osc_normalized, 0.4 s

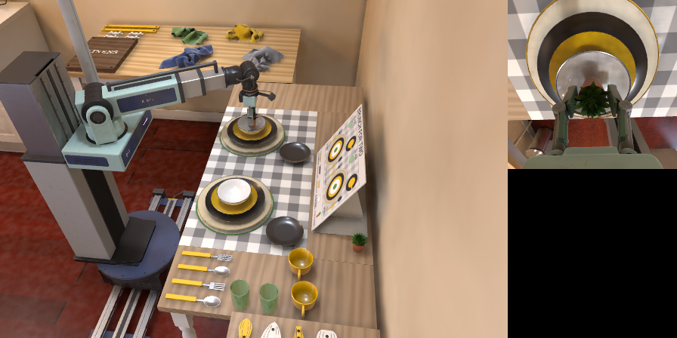R 586 251 93, 0 0 -100, -1 -100 0, 48. Camera 855 -1214 1181, -13 72 -68, 99 14 -4

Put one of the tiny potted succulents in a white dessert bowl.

[-0.003, 0.004, -0.038, -0.007, 0.001, -0.002, -0.34]
